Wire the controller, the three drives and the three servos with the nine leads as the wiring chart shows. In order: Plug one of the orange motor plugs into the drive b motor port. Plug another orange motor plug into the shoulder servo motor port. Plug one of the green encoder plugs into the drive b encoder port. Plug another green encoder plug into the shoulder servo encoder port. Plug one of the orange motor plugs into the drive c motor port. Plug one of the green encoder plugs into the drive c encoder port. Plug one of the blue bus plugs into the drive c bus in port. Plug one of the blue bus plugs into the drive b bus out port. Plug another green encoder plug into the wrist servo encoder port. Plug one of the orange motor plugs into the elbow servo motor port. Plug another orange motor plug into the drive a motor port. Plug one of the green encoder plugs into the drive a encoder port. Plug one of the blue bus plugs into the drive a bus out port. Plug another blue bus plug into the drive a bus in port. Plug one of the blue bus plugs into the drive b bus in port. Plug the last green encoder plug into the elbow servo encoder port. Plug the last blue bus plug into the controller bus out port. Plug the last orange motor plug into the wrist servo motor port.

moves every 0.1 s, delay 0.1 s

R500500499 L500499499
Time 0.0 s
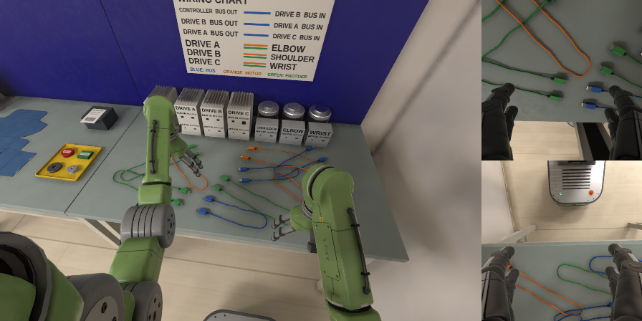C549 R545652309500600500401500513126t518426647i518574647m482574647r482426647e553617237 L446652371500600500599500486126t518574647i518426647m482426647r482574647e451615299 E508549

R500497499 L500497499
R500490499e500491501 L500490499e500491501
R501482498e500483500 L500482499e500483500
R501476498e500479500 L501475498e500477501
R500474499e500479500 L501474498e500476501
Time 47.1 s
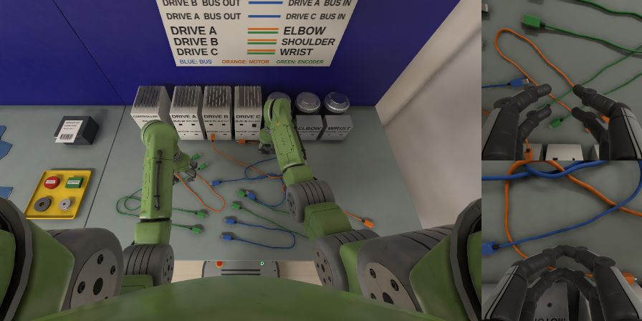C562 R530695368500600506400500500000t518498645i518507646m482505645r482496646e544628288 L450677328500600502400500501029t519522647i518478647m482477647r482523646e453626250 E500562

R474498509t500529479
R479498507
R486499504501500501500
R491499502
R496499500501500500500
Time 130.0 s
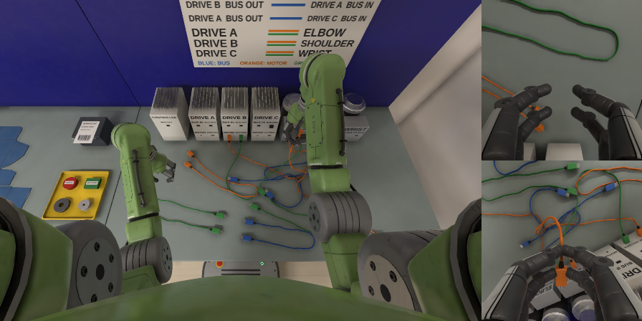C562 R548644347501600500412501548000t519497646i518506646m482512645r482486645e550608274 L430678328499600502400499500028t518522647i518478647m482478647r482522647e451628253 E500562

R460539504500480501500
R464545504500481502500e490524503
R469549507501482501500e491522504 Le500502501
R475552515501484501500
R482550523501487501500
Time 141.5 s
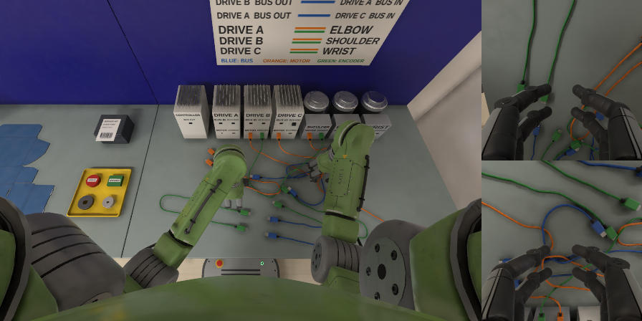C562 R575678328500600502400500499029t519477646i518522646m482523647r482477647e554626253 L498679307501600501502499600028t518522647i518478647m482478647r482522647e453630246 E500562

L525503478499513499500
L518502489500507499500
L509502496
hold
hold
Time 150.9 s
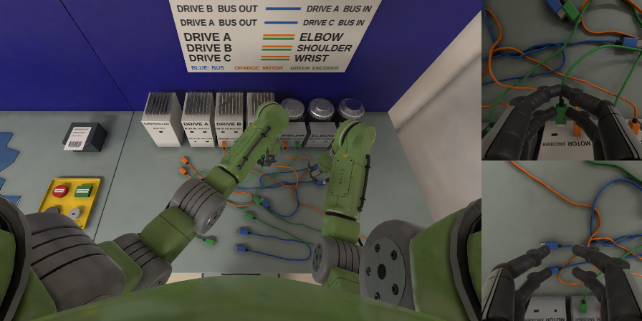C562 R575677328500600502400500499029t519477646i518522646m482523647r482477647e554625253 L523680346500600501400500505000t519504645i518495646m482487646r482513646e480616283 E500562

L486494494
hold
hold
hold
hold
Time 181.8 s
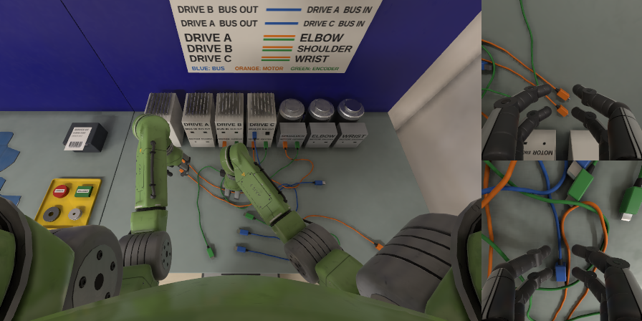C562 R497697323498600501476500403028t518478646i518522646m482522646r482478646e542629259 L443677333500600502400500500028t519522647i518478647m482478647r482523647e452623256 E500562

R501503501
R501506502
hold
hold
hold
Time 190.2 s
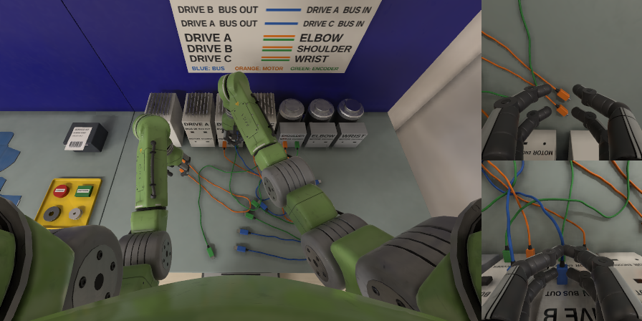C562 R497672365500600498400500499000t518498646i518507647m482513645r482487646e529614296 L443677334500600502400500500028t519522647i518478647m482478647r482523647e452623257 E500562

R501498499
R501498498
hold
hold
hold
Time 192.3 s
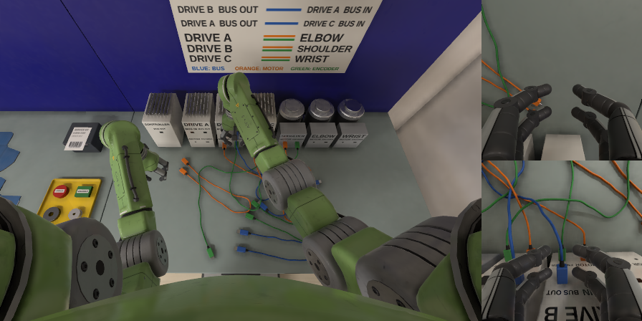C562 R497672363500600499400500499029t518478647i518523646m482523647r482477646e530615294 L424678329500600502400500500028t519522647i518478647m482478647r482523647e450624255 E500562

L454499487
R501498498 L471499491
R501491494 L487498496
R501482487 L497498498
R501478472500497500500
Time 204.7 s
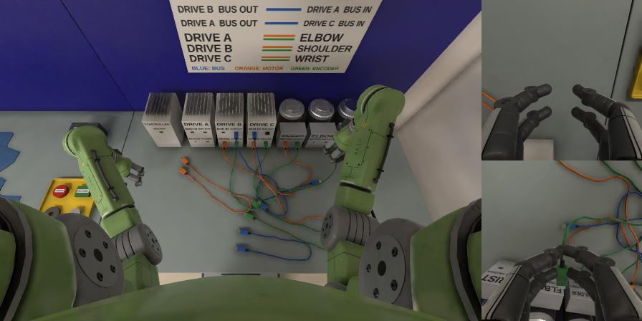C562 R586660338499600502402500480000t518499647i518508647m482513646r482487646e560619268 L403677323500600502400500500028t519522647i518478647m482478647r482523647e445623258 E500562

R541518502501514499500
R530513501501507499500
R517507500
R507503499500500499500
hold
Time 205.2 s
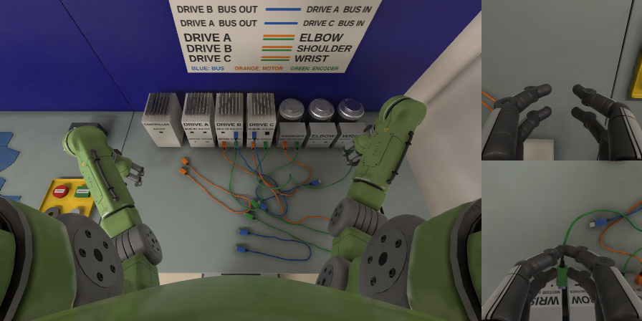C562 R604668340500600502400500500000t518499647i518508647m482513646r482487646e567623273 L403677323500600502400500500028t519522647i518478647m482478647r482523647e444623257 E500562

hold
hold
hold
hold
hold
hold
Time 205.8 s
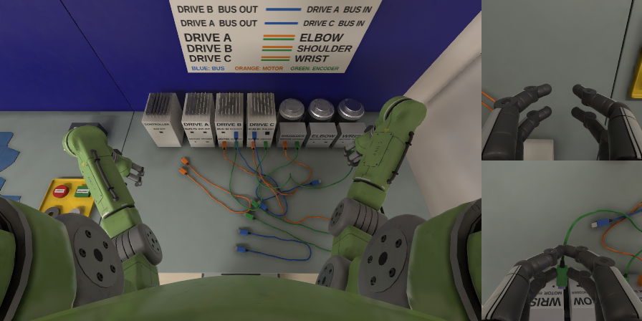C562 R605669340500600502400500500000t518499647i518508647m482513646r482487646e567623273 L403677323500600502400500500028t519522647i518478647m482478647r482523647e445623258 E500562

hold
hold
hold
hold
hold
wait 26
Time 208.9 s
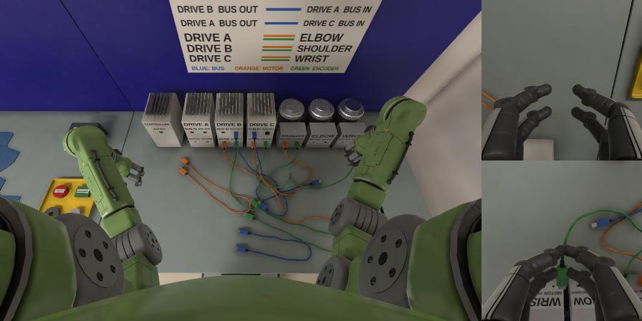C562 R605669340500600502400500500000t518499647i518508647m482513646r482487646e567623273 L403677323500600502400500500028t519522647i518478647m482478647r482523647e445623258 E500562

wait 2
R513508501499500500500
R528519503497499500500e515495514
R540528508495499500500e523493523 Le500498500
R544533514494498499500
R533532527496499499500
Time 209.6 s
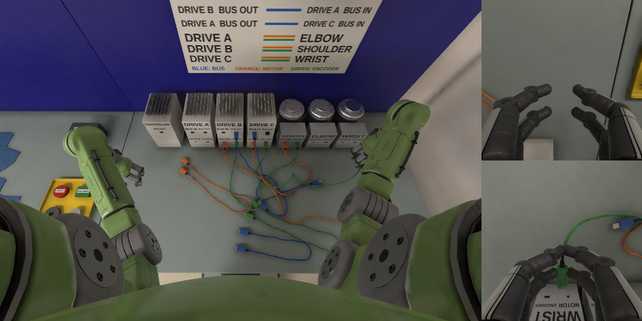C562 R618678342500600496400500499000t518499647i518508647m482513646r482487646e574621279 L403677324500600502400500500028t519522647i518478647m482478647r482523647e445623258 E500562

R519525537
R507516532501500499500
R501507520
R498502509 L499500498
hold
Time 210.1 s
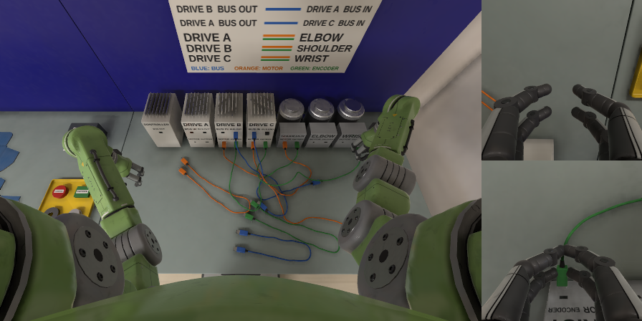C562 R625689356500600492400500499000t518499647i518508647m482513646r482487646e584615295 L403677323500600502400500500028t519522647i518478647m482478647r482523647e445623257 E500562

hold
hold
hold
hold
hold
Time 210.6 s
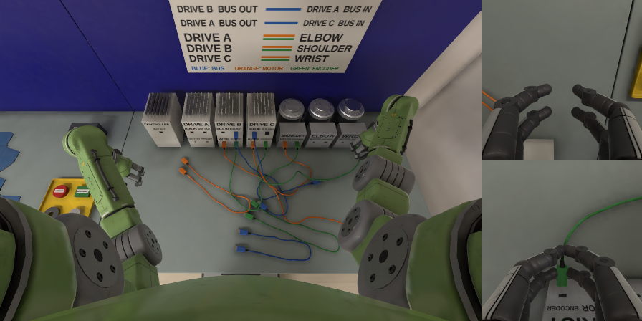C562 R625689357501600493400501499000t518499647i518508647m482513646r482487646e584615296 L403677323500600502400500500028t519522647i518478647m482478647r482523647e445623257 E500562

R499499503
R499500507
R500501508
R500502507
R499501506
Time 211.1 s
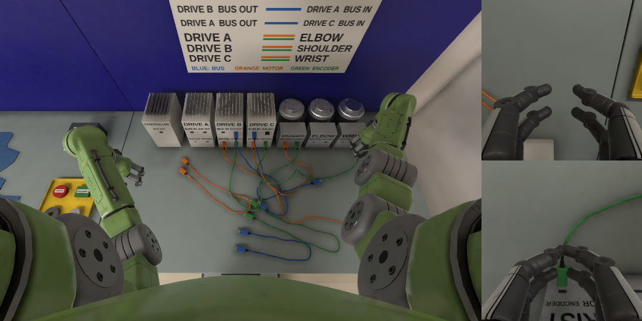C562 R625689360501600493400500498000t518499647i518508647m482513646r482487646e585613299 L403677323500600502400500500028t519522647i518478647m482478647r482523647e445623257 E500562

R499501504
R500499503
R500497503
R499496504
R500496505
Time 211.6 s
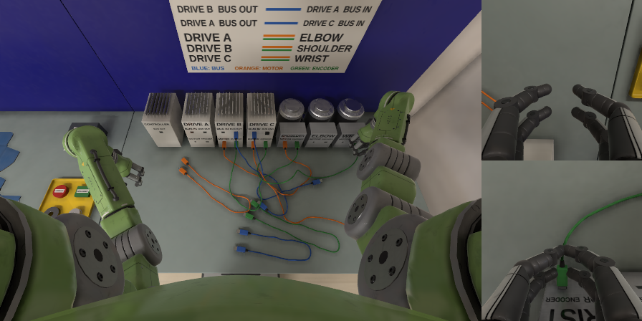C562 R625690362501600493400500498000t518499647i518508647m482513646r482487646e586611302 L403677323500600502400500500028t519522647i518478647m482478647r482523647e445623257 E500562

R500497506
R500498506
R500497507
R500497507
R500497507
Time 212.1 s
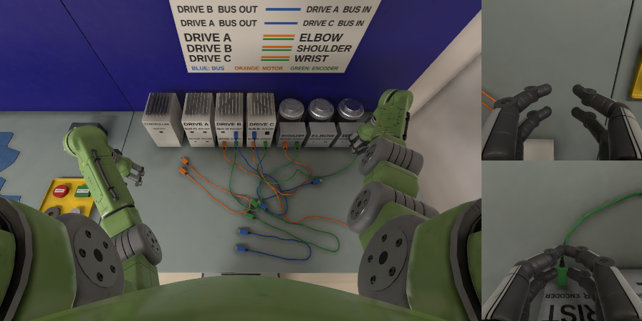C562 R625690364500600493400500499000t518499647i518508647m482513646r482487646e586609304 L403677324500600502400500500028t519522647i518478647m482478647r482523647e445623258 E500562

R500497507
R500497507
R500497506
R500498503501500500500
R500498499
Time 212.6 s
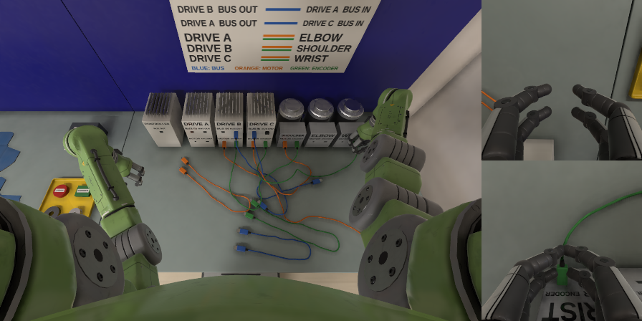C562 R625690365500600492400500499000t518499647i518508647m482513646r482487646e587607306 L403677324500600502400500500028t519522647i518478647m482478647r482523647e445623259 E500562

R500498499
hold
hold
R499499498500500500500
hold
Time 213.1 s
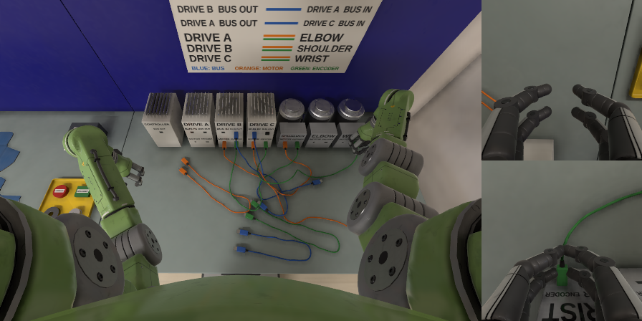C562 R625690364500600493400500499000t518499647i518508647m482513646r482487646e586609304 L403677323500600502400500500028t519522647i518478647m482478647r482523647e445623258 E500562

R499499499
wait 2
Rt501524483i500464475m500464478r500535478
Rt500503494i500487491m500485492r500515492
Rt500483500i500510499m500505500r500495500
Rt500480501i500515501m500509501r500491501
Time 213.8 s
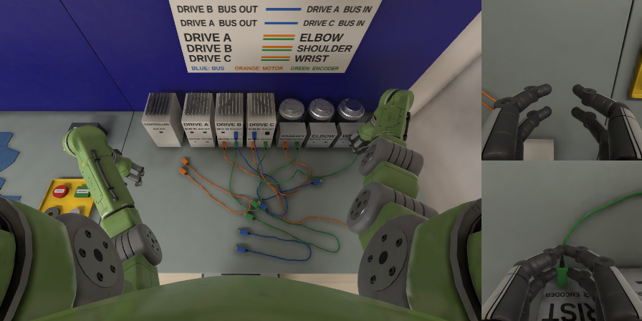C562 R625690363500600492400500499000t518498646i518507646m482513646r482487646e586609303 L403677323500600502400500500028t519522647i518478647m482478647r482523647e445623257 E500562

Ri500515502m500510501r500490501
Rt500492501
Ri500504500m500503500r500497500
R500498498 L499499499
R500491495m500499500r500501500 L499489499
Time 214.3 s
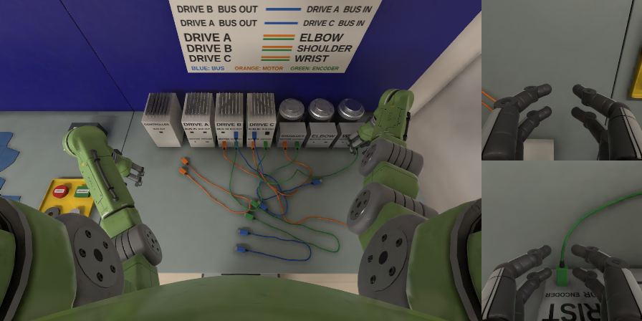C562 R625690363500600492400500499027t518478647i518521647m482523647r482477647e586609303 L403677323500600502400500500028t519522647i518478647m482478647r482523647e445623257 E500562

R500482490501500500500 L499476499
R499475475 L500471499
R499472457501500500500 L499473499
R499472446502500500500 L499482499
R499473444503500500500
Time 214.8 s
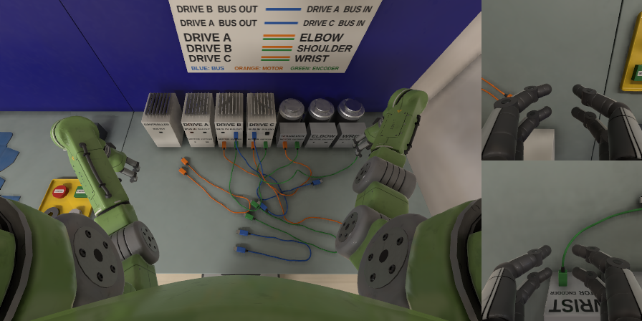C562 R625681356500600494400500499028t518478647i518522646m482523647r482477647e582615291 L403668323499600502400499500028t519522647i518478647m482478647r482523647e444618257 E500562

R499473445504500501500
R499473447503500501500
R499479458502500501500
R500487473
R501494487
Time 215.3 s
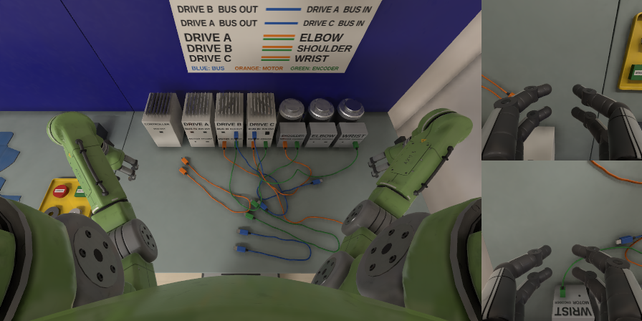C562 R625667328501600503400501499028t518478647i518522646m482522647r482478647e573620269 L403665324500600502400500500028t519522647i518478647m482478647r482523647e444617259 E500562

R500498495
hold
R500500499
hold
hold
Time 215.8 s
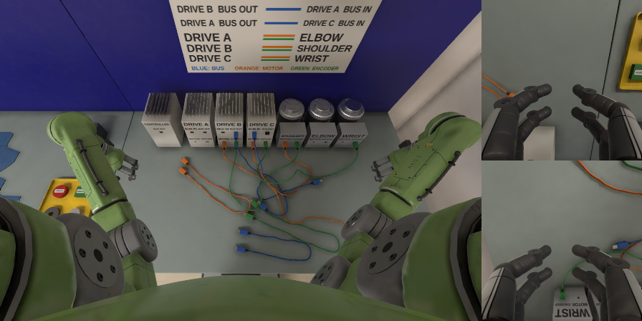C562 R625665323500600502400500499028t518478647i518522646m482522647r482478647e573620267 L403665324500600502400500500028t519522647i518478647m482478647r482523647e444617259 E500562

L499499498
R499499499 L498500498
hold
hold
hold
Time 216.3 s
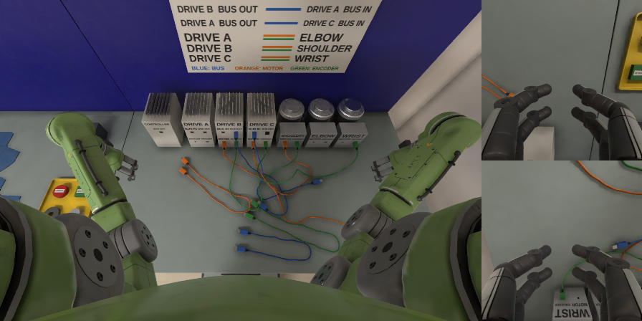C562 R625664323500600502400500499028t518478647i518522646m482522647r482478647e573620267 L403665323500600502400500500028t519522647i518478647m482478647r482523647e444617259 E500562

B500503500
B500513500
B501527501
B501539501
B501542500
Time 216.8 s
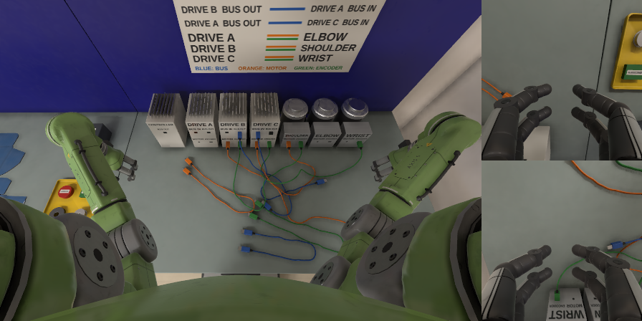C562 R623665323499600502400499499028t518478647i518522646m482522647r482478647e571620268 L401664324499600502400499500028t519522647i518478647m482478647r482523647e442617259 E500562

B500537500
B500524500
hold
hold
hold
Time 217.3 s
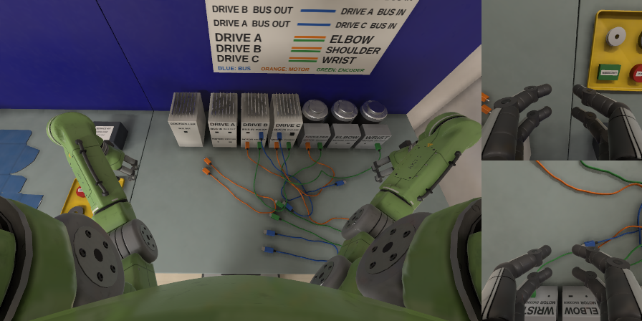C562 R627663323501600502400501499028t518478647i518522646m482522647r482478647e579620267 L405666323501600502400501500028t519522647i518478647m482478647r482523647e450617259 E500562

hold
hold
hold
hold
hold
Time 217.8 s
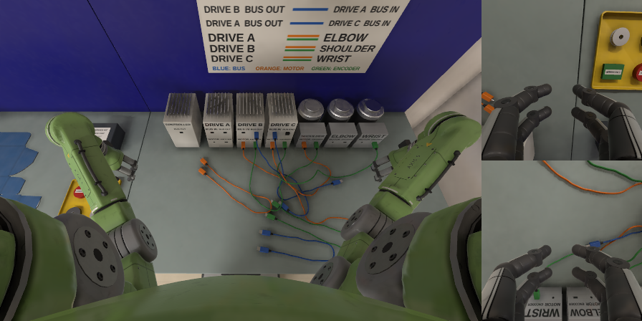C562 R624664323500600502400500499028t518478647i518522646m482522647r482478647e573620267 L402665323500600502400500500028t519522647i518478647m482478647r482523647e444617259 E500562

hold
hold
R486501502500499500500
R466499506500497500500
R450498508500495500500
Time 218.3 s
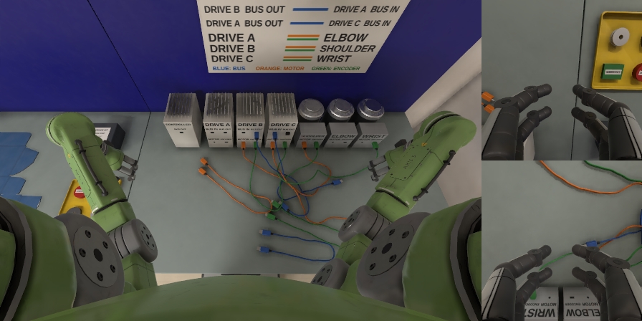C562 R622665324500600502400500498028t518478647i518522646m482522647r482478647e570620267 L402664323499600502400499500028t519522647i518478647m482478647r482523647e443617259 E500562

R442498509500494500500
R440500510500494500500
R441500510500493501500
R442501510500492501500
R442501511500491501500
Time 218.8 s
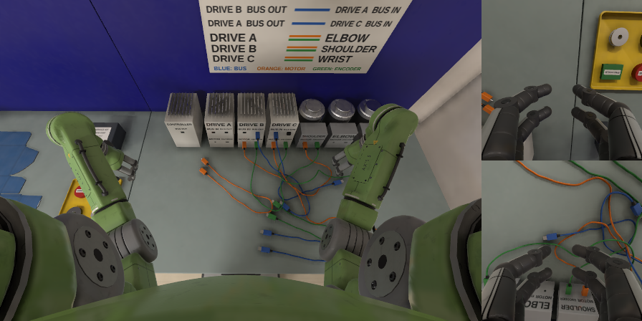C562 R590664330501600502401501485028t518478647i518522646m482522647r482478647e560623261 L403665324500600502400500500028t519522647i518478647m482478647r482523647e444617259 E500562

R442500510500491502500
R441500510500490502500
R441500510500490501500
R441500511500490501500
R442499511500490501500
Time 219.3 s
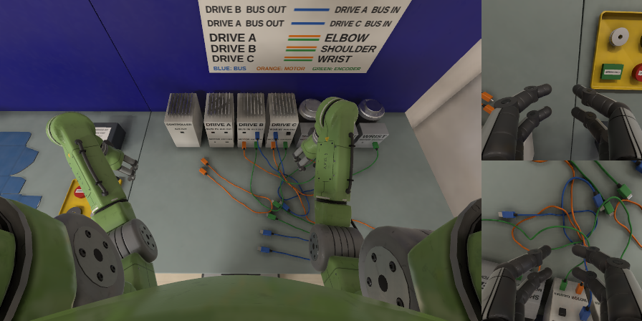C562 R558665336501600502405501468028t518478647i518522646m482522647r482478647e553624260 L403665324500600502400500500028t519522647i518478647m482478647r482523647e444617259 E500562

R442500511501490502500
R442500511501490502500
R441500510500489501500
R441499510500489501500e482495521
R441499511501490501500e480494521
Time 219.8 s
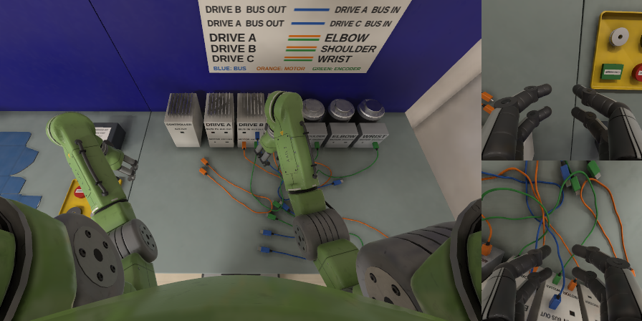C562 R526665342500600501413500450028t518478647i518522646m482522647r482478647e546624268 L403665323500600502400500500028t519522647i518478647m482478647r482523647e444617259 E500562

R441499511501491502500
R441499511500491502500
R441499511500491501500
R442500511501491501500
R442504511501492502500
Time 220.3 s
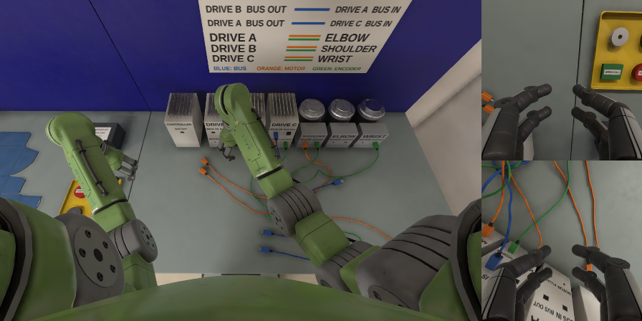C562 R493665347500600501423500436028t518478647i518522646m482522647r482478647e533620280 L403665323500600502400500500028t519522647i518478647m482478647r482523647e444617259 E500562

R444510510501493502500
R453524508501493501500
R463535507501494501500
R477531504501496502500
R489519502
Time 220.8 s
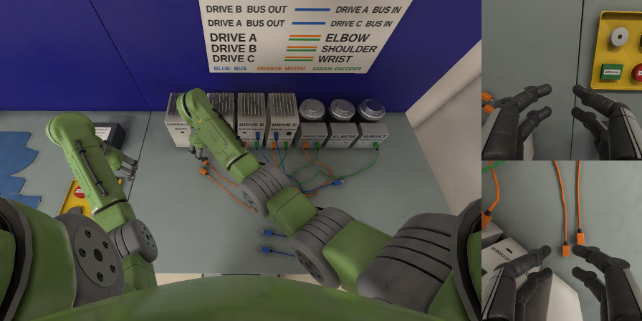C562 R468677352500600500432500427028t518478647i518522646m482522647r482478647e517616290 L403665323500600502400500500028t519522647i518478647m482478647r482523647e445617258 E500562

R497508500
hold
hold
hold
R501500500
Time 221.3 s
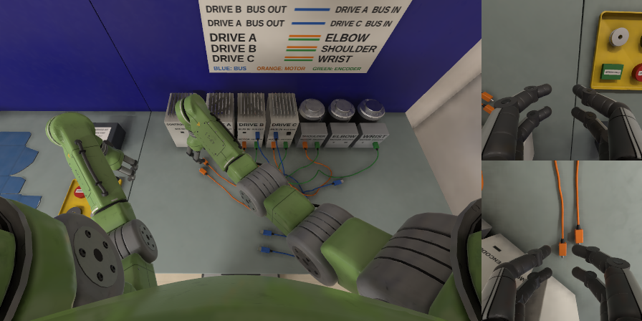C562 R466681353498600501432499426028t518478647i518522646m482522647r482478647e515617291 L403665323500600502400500500028t519522647i518478647m482478647r482523647e445617258 E500562

hold
R503505498
R506514496
R508523494500501500500
R508528494500502500500
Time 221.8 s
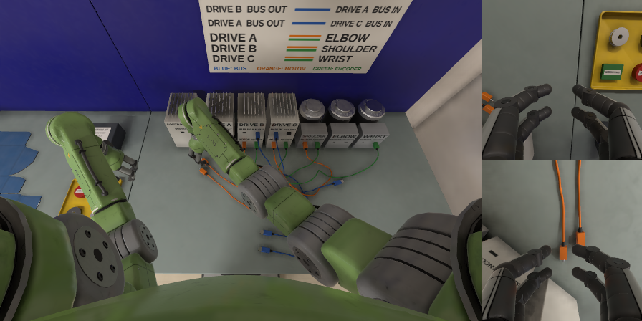C562 R467684352498600501432499426028t518478647i518522646m482522647r482478647e516618290 L403665323500600502400500500028t519522647i518478647m482478647r482523647e445617258 E500562

R506527496
R503523498501501501500
R501517499
R500511499
R501505499500500500500
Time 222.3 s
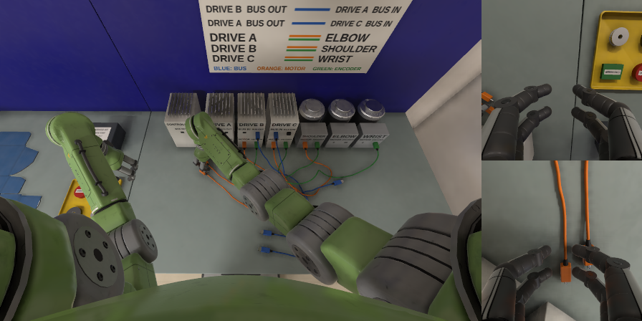C562 R469698351498600501431499428028t518478647i518522646m482522647r482478647e517622290 L403665323500600502400500500028t519522647i518478647m482478647r482523647e445617258 E500562

hold
R500499497
R497499495
R497500495
R500500498
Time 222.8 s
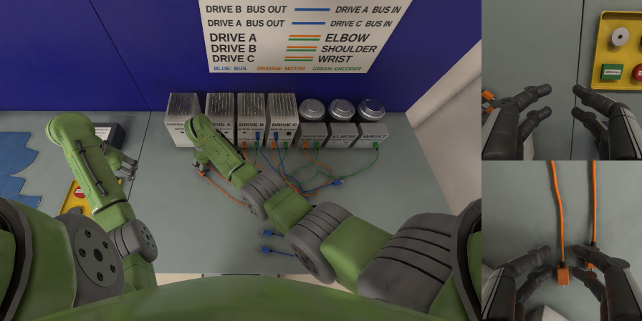C562 R468699350498600501431499428028t518478647i518522646m482522647r482478647e517622290 L403665323500600502400500500028t519522647i518478647m482478647r482523647e445617258 E500562

R502500500
hold
R502500500
Rt500499499
Rt500498500
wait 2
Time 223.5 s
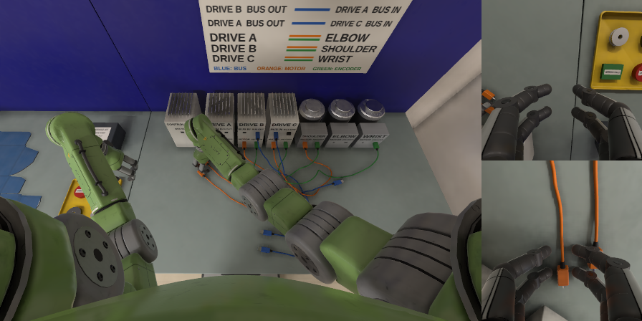C562 R468699350498600501431499428028t518478646i518522646m482522647r482478647e517622290 L403665323500600502400500500028t519522647i518478647m482478647r482523647e445617259 E500562

hold
hold
R502500499t501499500
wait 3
R501499498t500504500i500496500m500495500r500505500
R500499498
Rt499504500i500496500m500495500r500505500
Rt499504500i500496500m500495500r500505500
Rt500504500i500496500m500495500r500505500
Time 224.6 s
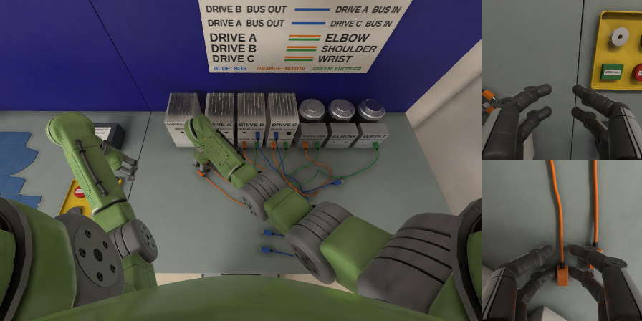C562 R468699350498600501431499428022t519481646i518519646m482518647r482482647e517622289 L403665323500600502400500500028t519522647i518478647m482478647r482523647e445617258 E500562

Rt500504500i500496500m500495500r500505500
Rt500504500i500496500m500498500r500502500
Rt500504500i500496500m500500499r500500499
Rt500504500i500496500m500500499r500500499
Rt500504500i500496500
Rt500504500i500496500
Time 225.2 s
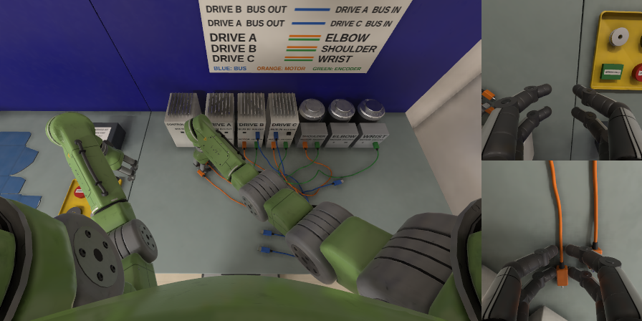C562 R468699350498600501431499428008t518488646i518512646m482516647r482484647e517622289 L403665323500600502400500500028t519522647i518478647m482478647r482523647e445617258 E500562

Rt500504500i500496500
Rt500504500i500496500
Rt500505500i500495500
Rt500505500i500495500
Rt500506499i500494499
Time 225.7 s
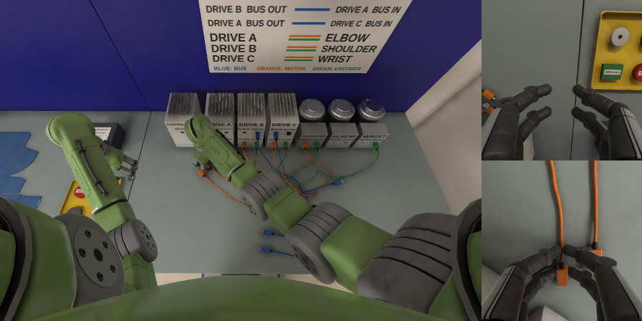C562 R468699350498600501431499428001t518492647i518509647m482516646r482484646e517622290 L403665323500600502400500500028t519522647i518478647m482478647r482523647e445617258 E500562

Rt500506497i500492496m500494498r500506498
Rt500519489i500473485m500476489r500524489
Rt500530481i500459471m500461477r500538477
Rt500534476i500454463m500457470r500543470
Rt500533477i500455465r500542471
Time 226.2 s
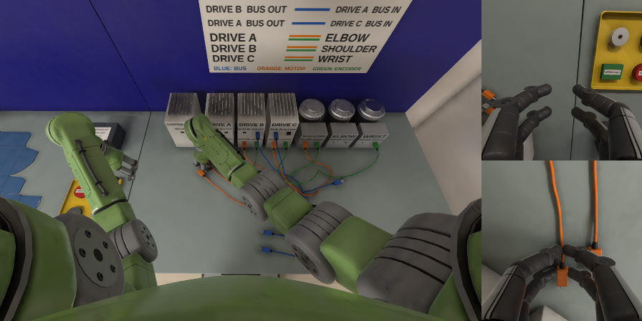C562 R468699350498600501431499428000t519494647i518508647m482514646r482487646e517622290 L403665323500600502400500500028t519522647i518478647m482478647r482523647e445617259 E500562

Rm500458471
hold
hold
R500488499i500458466
R498476498
R492463495
